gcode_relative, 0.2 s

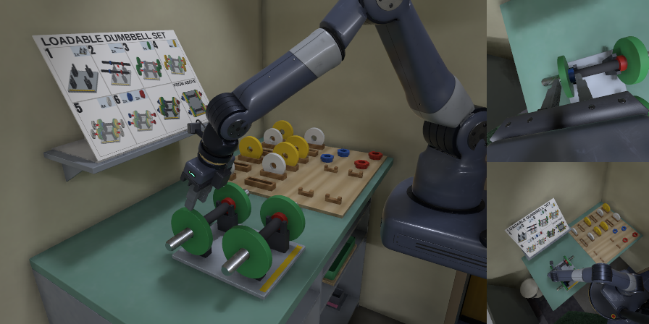R 501 377 165, 45 1 -89, 1 -100 0, 31. Base. Camera 29 863 517, 53 -76 -37, -83 -56 -3

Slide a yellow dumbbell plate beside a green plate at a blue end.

G91 G1 X-0.9 Y-24.0 Z9.2 A-0.5 B1.3 C3.7 S39.0
